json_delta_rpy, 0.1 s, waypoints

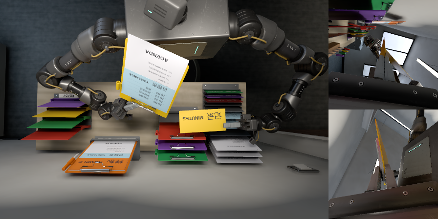R 326 -183 1191, -9 77 63, -72 39 -58, 12. L 445 208 1148, -1 -100 8, 3 8 100, 0. Base. Camera 390 -56 2106, -4 -1 -100, 6 100 -1

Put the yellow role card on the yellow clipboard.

{"right": {"position": {"x": 0.1, "y": 0.1, "z": 0.9}, "grip": 0.00}, "left": {"position": {"x": 24.5, "y": -71.4, "z": 54.3}, "rotation": {"roll": -0.5, "pitch": 31.6, "yaw": -0.2}}, "base": {"forward": -0.2, "left": 0.0, "turn_left": -0.1}}
